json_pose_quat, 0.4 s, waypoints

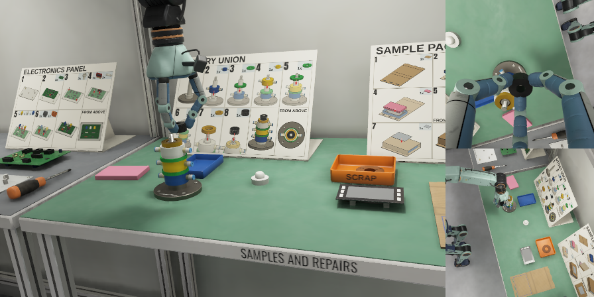R 471 -87 176, 0 0 -100, -56 83 0, 24, tips 0 -18 146, 17 11 146, -18 11 146. Camera -226 -483 352, 88 39 -28, 38 -92 -9
{"arm": {"position": [0.471, -0.087, 0.176], "rotation": [0.002, 0.291, -0.957, 0.002], "gripper": 0.024, "thumb": [0.000, -0.018, 0.146], "index": [0.017, 0.011, 0.146], "middle": [-0.018, 0.011, 0.146]}}

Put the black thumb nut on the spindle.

{"arm": {"position": [0.511, -0.050, 0.180], "rotation": [0.003, 0.466, -0.885, 0.000], "gripper": 0.009, "thumb": [0.000, 0.006, 0.131], "index": [-0.012, -0.006, 0.124], "middle": [0.014, -0.008, 0.123]}}
